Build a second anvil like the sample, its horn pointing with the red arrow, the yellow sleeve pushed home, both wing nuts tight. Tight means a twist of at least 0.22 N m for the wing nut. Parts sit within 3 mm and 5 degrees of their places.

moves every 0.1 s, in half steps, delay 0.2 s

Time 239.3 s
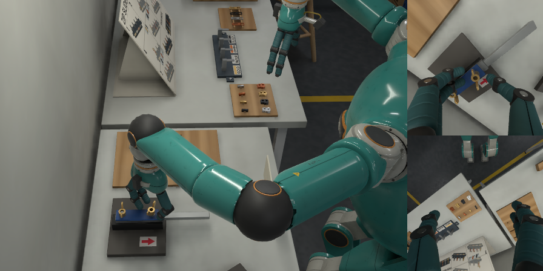C544 R557680517500600500453500412126t500425646i512574647m488574647e585651579 L476721424499600500574500433042t500531645i512471647m488471646e526651369

L500500500501486498500i500499500
L500500500500446500500e501492503
L500500500500410500500
L500498500500394500500
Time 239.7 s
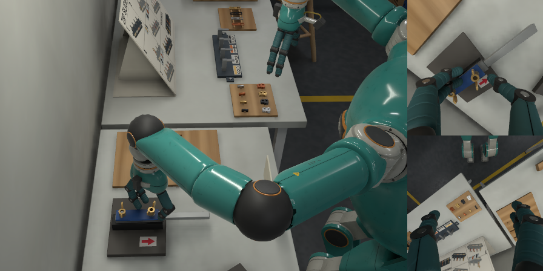C544 R557680517500600500453500412126t500425646i512574647m488574647e585651579 L476722424500600500580500441044t500531645i512470647m488470646e525651369

L500500500500392500500
L500500500500392500500
L500500500500394500500
L500500500500394500500e502494501
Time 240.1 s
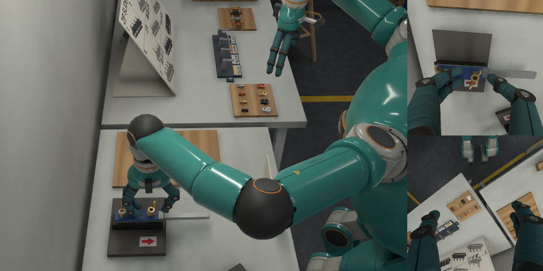C544 R557680517500600500453500412126t500425646i512574647m488574647e585651579 L476721424500600500597500526044t500531645i512470647m488470646e525651370

L501502498500392500500
L498500499500392500500
L498500499500392500500
L500500500500392500500
